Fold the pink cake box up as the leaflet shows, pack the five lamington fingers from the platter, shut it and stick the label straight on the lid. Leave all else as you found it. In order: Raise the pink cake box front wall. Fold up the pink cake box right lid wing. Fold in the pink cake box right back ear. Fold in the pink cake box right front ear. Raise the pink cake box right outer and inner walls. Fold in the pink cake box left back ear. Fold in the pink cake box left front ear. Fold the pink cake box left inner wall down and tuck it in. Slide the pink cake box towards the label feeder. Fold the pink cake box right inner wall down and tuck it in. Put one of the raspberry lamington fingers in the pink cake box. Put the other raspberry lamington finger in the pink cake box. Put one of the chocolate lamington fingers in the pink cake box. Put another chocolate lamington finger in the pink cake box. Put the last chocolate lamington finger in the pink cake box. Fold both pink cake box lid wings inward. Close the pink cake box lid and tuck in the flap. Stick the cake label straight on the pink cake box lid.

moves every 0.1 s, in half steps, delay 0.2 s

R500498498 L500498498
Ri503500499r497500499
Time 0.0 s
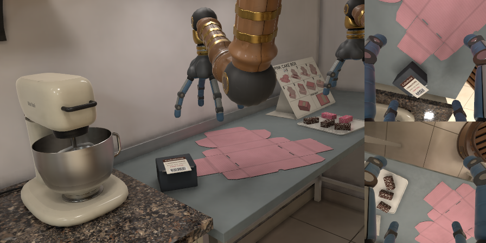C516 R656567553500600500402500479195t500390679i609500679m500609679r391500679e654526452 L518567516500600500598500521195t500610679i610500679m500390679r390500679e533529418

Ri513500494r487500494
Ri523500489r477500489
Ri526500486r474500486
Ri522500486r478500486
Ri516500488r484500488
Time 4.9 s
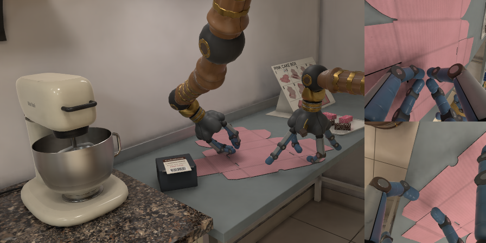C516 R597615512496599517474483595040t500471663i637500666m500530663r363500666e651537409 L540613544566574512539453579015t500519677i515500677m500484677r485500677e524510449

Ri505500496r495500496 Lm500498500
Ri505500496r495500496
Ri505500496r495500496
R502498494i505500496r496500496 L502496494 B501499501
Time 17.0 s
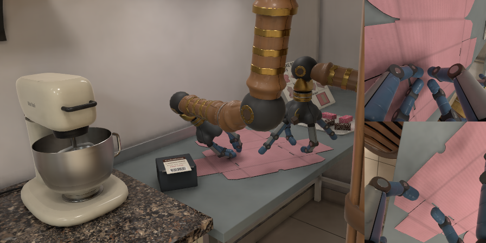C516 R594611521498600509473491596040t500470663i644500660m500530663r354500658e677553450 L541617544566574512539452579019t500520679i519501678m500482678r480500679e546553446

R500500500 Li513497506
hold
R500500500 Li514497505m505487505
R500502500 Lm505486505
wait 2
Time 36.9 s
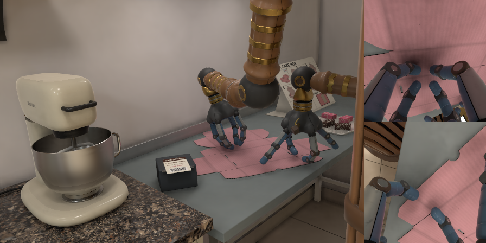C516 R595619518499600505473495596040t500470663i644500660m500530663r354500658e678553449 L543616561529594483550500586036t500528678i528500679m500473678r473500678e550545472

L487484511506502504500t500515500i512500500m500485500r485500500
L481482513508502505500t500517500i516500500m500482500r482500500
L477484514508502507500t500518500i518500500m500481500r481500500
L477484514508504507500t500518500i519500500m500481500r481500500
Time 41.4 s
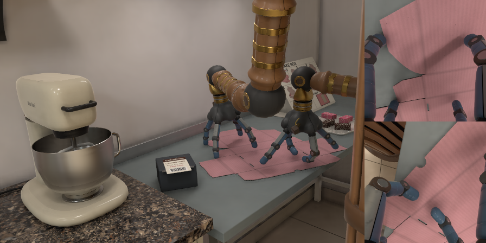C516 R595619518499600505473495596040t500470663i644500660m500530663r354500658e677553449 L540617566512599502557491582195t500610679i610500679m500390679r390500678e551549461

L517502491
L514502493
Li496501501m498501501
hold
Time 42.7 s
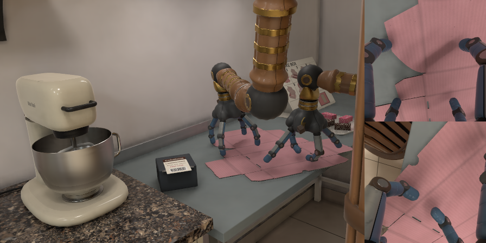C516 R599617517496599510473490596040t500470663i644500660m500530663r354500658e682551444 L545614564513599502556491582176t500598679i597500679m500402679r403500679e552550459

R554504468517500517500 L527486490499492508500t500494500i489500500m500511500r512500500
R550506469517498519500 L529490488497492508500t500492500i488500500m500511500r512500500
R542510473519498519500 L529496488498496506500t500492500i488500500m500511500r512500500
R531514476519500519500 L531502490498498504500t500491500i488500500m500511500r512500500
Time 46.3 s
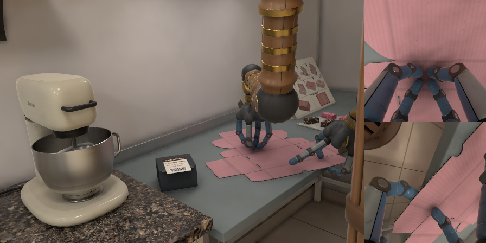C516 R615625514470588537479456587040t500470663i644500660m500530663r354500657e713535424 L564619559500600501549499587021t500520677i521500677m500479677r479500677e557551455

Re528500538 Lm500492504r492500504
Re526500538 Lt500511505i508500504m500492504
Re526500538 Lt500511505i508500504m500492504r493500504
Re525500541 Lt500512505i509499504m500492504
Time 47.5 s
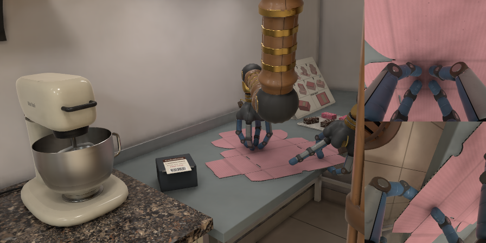C516 R615625514470588537479456587040t500470663i644500660m500530663r354500657e729534450 L564618559500600500549500587028t500524679i523500679m500476679r476500679e557551455

Re515494547
Re513494547 Lm500493504
Re511494547 Lr493500503
Re509494550 Li506500503
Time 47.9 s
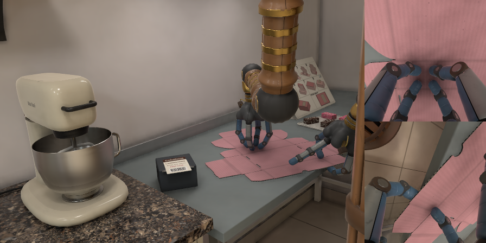C516 R615625514470588537479456587040t500470663i644500660m500530663r354500657e732533461 L564618559500600500549500587029t500525679i525500679m500476679r476500679e557551455

Re509494550 Lt500508503
Re507494550 Lr494500503
R498496500e505494544 Li505499503m501493503
R498488500 Lt500507503
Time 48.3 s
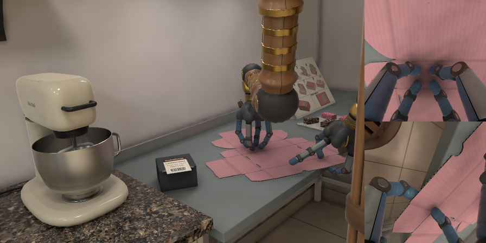C516 R615625514470588537479456587040t500470663i644500660m500530663r354500657e734532471 L563618559500600500549500587030t500525679i525500679m500476679r475500679e557551455

R498480500498502496500e501498514 Lt500506503
R496470504495502490500 Lt500505503i504500503r495500503
R495464508491502485500
R493460510489502483500 Lt500504502i504500502r495501502
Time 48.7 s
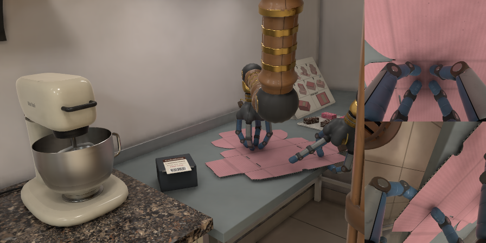C516 R615622514471588537479457588040t500470663i644500660m500530663r354500657e735531478 L564618559500600500549500587031t500526679i525500679m500475679r475500679e557551455

R491458513489502483500 Lt500504502
R491456513489502483500e463524514 Lt500503501m501495502
R491454513489500485500t500502499 Li503501501r496501501
R493454512489500487500 Lt500502501
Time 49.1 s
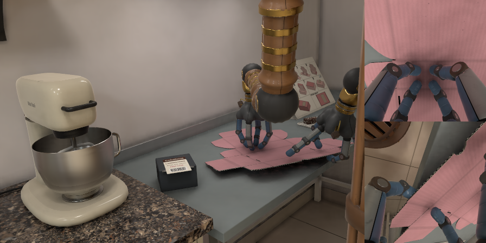C516 R615614516481593530476466591041t500469663i644500660m500530663r354500657e729534480 L564618559500600500549500587031t500526680i525499680m500475679r475500679e557551455

R493456514489502489500
R493458516489502491500e462522506 Lm501496502r497501502
R491458519491500491500t500502499 Lt500501501i502501501
R491460523492500493500
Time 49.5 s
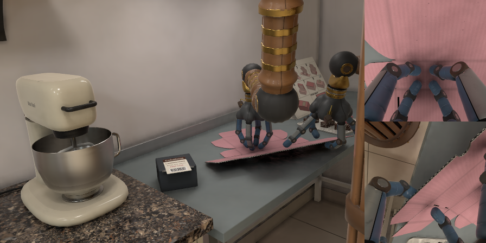C516 R614605519490597522473476593041t500470663i644500660m500530663r354500657e722539482 L564618559500600500549500587031t500525679i525499679m500475679r475500679e557551455

R492460525492502495500 Lm501497502r498501501
R492460525492502497500
R490462527492500497500e456520505 Lt500500501i501502501
R488464529492500497500 Lt500499500r499501501
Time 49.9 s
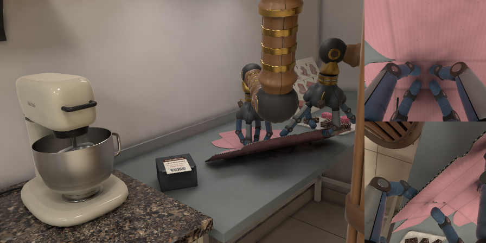C516 R613596523495599516472484595040t500470663i644500660m500530663r354500657e714543482 L564618559500600500549500587031t500525680i525499679m500475679r475500679e557551455

R488468529492500497500 Lm502498502
R488468529494500496500
R490470529494500496500 Li500502501
R490474529494500496500t500502498e450514507 Lt500499499i500502500m502498501r500501501
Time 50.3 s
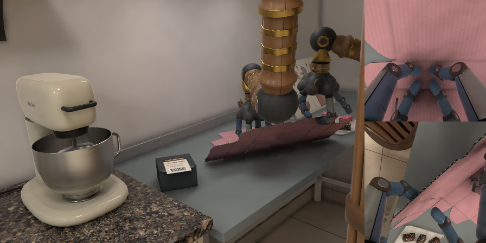C516 R611589529497600509472491596040t500470663i644500660m500530663r354500657e704547483 L564618559500600500549500587031t500525680i525499680m500475679r475500679e557552455

R492478527496500498500e470504528 Lt500498499
R493484520496502498500e499490552 Lm502498501
R495488514t500501499e514484561 Li499501500
R497490508 Lm501498501
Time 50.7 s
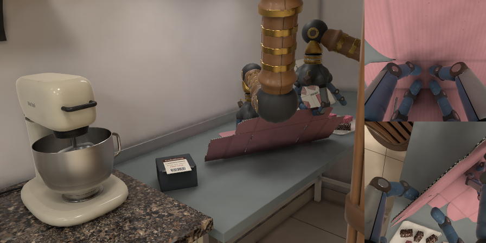C516 R609583536498600504472495596040t500471663i644500660m500530663r354500657e695550485 L564618559500600500549500587029t500524679i525500679m500476679r475501679e557551455

R498496502 Li498501500r500501500
Lm501499501r500501500
hold
R500500498 L498518494i498501500r501500500
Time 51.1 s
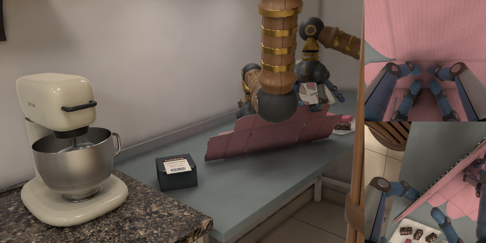C516 R609581538499600503472497596040t500471662i644500660m500530663r354500657e696548493 L564618559500600500549500587028t500523679i525500679m500476679r475500679e557551455

R502502494 L498514494500500500500
R503506488500500502500t500500499 L500510494i497501500
R503510482500500504500t500500499e530490502 L500506494i498500500r502499500
R503514478500498504500t500500501 L500498494
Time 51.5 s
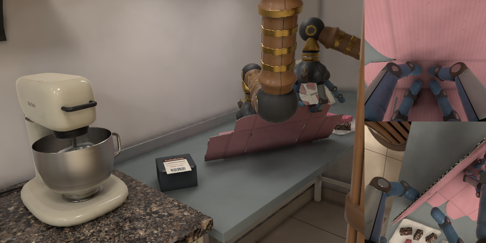C516 R609582537499600503472497596040t500471662i644500660m500530663r354500657e697548493 L563618559500600500549500587027t500523679i524501679m500476679r475501679e557551455

R504518476500498506500t500500501 L500486496
R506520474500500506500 L498474496r500499500
R508520473500500506500 L496468494502500496500i501499500m500499500
R506520474500500506500t500501499 L491466491503500492500m499500499r499500500
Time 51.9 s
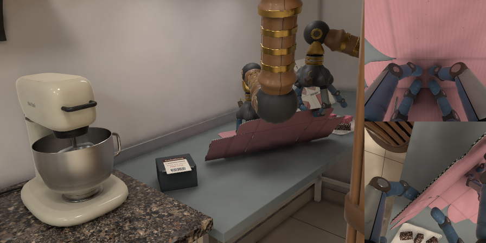C516 R610585534496600504472495596040t500470663i644500660m500530663r354500657e704546492 L563617559500600500549501587028t500523679i523501679m501476680r477500679e557552455

R506520476500500504500 L487460487505500486500m499501499
R505522478502500504500 L485458485505500484500
R505522478502500504500 L485464483505500482500
R505522480500500504500e526486498 L485472479505500480500
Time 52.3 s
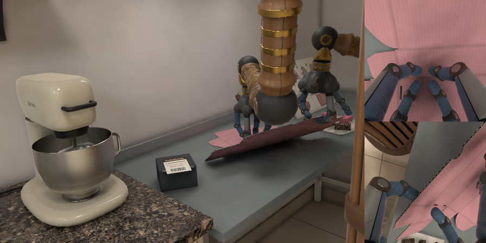C516 R611590528492600505473493596040t500470663i644500660m500530663r354500657e712543490 L562609557506600502548495587028t500523679i523500679m501476679r476500679e555552452

R505524482500500504500 L483478477505500480500
R503524480 L483482477505500480500
R505524482502500504500 L483484477505500480500
R505526484 L484484477505500480500
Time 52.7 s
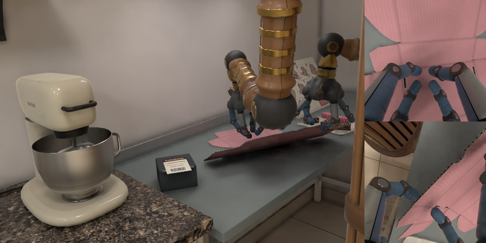C516 R612595524489599506473491596040t500470663i644500660m500530663r354500657e718540489 L559602554520598507547485587028t500523679i523500679m500476679r476500679e553553447

R503528484502500502500 L488488475505500480500
R503528484504500502500e514492501 L490492475505500480500
R505528484504500502500 L494496474505500480500
R503526484504500502500 L496502474505500480500
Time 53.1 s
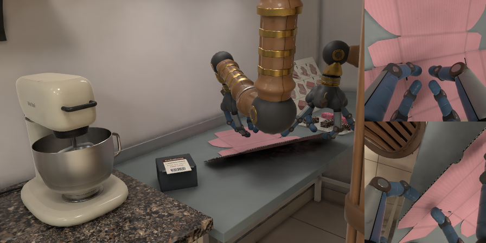C516 R613601521487599507473489596040t500470663i644500660m500530663r354500657e722538488 L557599549534593510544474586028t500523679i524500679m500476679r476500679e551554441

R503526486 L502504474507500480500
R503528490504500502500 L504508472507500480500
R503530490504500502500e508494499 L504512470507500480500
R503528492504500502500 L504518468505500480500
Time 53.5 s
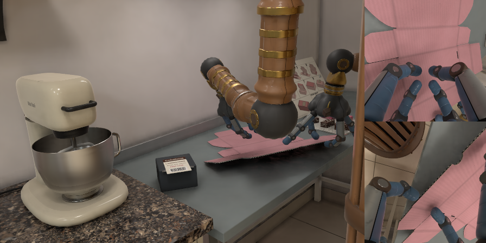C516 R614607518486599510473486595040t500471662i644500660m500530663r354500657e725537487 L557599544548587514540465585028t500523679i524500679m500476679r476500679e550555434

R503530490 L504522470505500480500
R501530492502502502500 L504526470505500482500
R499526492504502502500e500500500 L504528474505500484500
R500524494 L507532480503500488500
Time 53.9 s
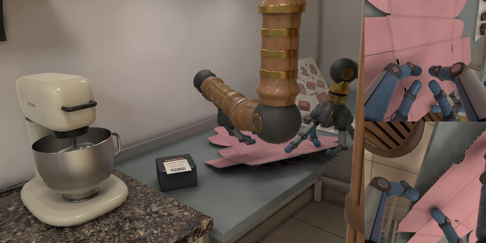C516 R615614517486598513474484595040t500471662i644500660m500530663r354500657e726536486 L559602537560578517533456583028t500523679i524500679m500476679r476500679e549555427

R500518496t500500501 L507532488503500492500
R500512496502500500500m500500499 L505526492
L502514494
hold
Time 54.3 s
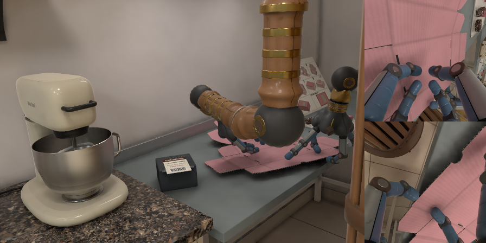C516 R615620516485598515475482595040t500470663i644500660m500530663r354500657e726536486 L560609534567571519529450582028t500523679i524500679m500476679r476500679e549555422

hold
Rt500500499 L500498498
R500500498502498500500
R500500496510494501500m500500501
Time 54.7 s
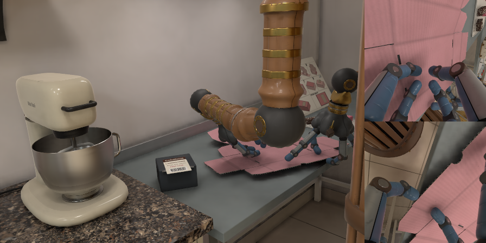C516 R615620516485598515475481595040t500470663i644500660m500530662r354500657e726536486 L560611533568571520529450582028t500523679i524500679m500476679r476500679e549555422

R502502494516492501500
R502502494516496503500
R502502498514500503500
R500500504512500501500
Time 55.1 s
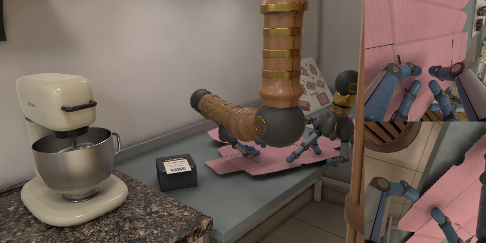C516 R615621516484596523471474592040t500470663i644500660m500530663r354500657e727535486 L560611533568571520529450582028t500523679i524500679m500476679r476500679e549555422

R499500510e496500506
R497498514502502500500
R495498514
R495498512
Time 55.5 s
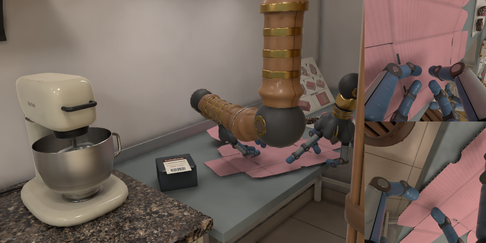C516 R615621518483594529471467590040t500470663i644500660m500530663r354500657e728534485 L561611533568571520529450582028t500523679i524500679m500476679r476500679e549555422

R497498510
R497498508
R496498504
R498498500t500500501
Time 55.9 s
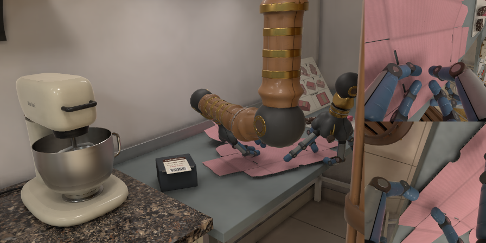C516 R614621521483594529472467590040t500470663i644500660m500530663r354500657e727535486 L560611533568571520529450582028t500523679i524500679m500476679r476500679e549555422

hold
hold
R502496494504494500500 L495492508
R503494490506490502500 L489484521500498500500
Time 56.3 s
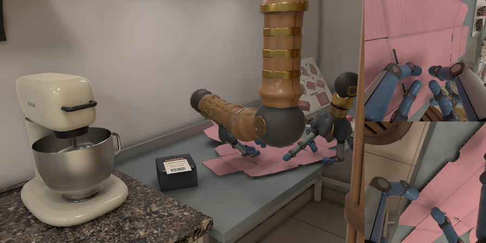C516 R613620521483594529472467590040t500470663i644500660m500530663r354500657e727536486 L560611533568571520529450582028t500523679i524500679m500476679r476500679e549555422

R503496492 L484480535
R504498496t500500499 L481478543502496500500
Re503498508 L479478549
L479482553500496500500
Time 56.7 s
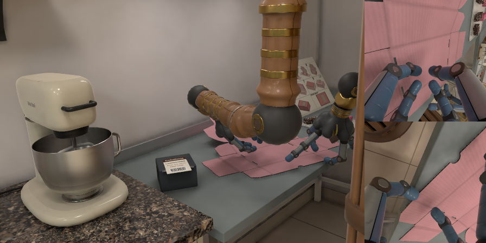C516 R614620520481593531468465588040t500470663i644500660m500530663r354500657e729534486 L558607539567571521528450582028t500523679i524500679m500476679r476500679e549555427

L477488556
L477496554502498502500
L479502549502498502500
L481508545
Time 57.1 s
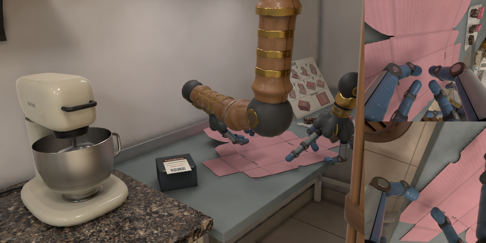C516 R614620520481593531468465588040t500470663i644500660m500530663r354500657e729534487 L553604551567571522526449582028t500523679i524500679m500476679r476500679e548555439

L484510537
L488510529
L493516516
L496520506
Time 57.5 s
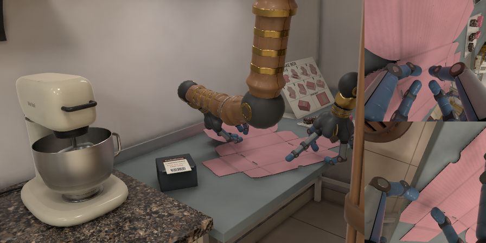C516 R614620520481593531468465588040t500470663i644500660m500530663r354500657e729534487 L549606561567571523525449582028t500523679i524500679m500476679r476500679e547553450

L498518500
L498516498
L498512498
L500510498
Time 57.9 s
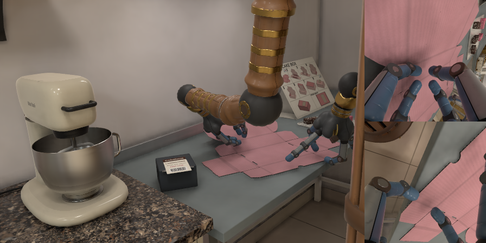C516 R614620520481593531468465588040t500470663i644500660m500530663r354500657e729534487 L548611563567571523526449582028t500523679i523500679m500476679r476500679e546552453

L500508498
L500506496
hold
hold
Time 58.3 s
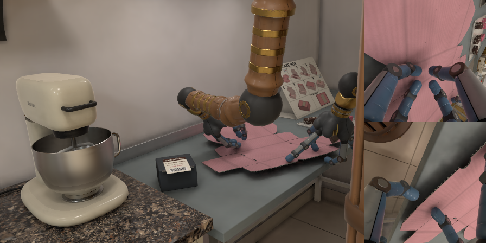C516 R614620520481593531468465588040t500470663i644500660m500530663r354500657e729534487 L548613563567571523525449582028t500523679i523500679m500476679r476500679e546552453

L500500498
hold
hold
R496500504
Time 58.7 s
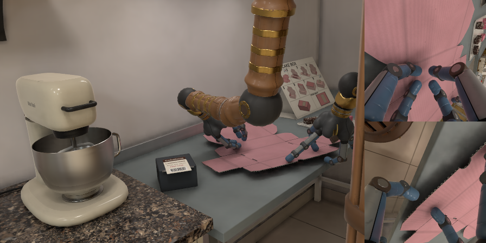C516 R614620520481593531468465588040t500470663i644500660m500530663r354500657e729534487 L548613563567571523525449582028t500523679i523500679m500476679r476500679e546552453

R495500510
R493500514
R493498514
R493498514
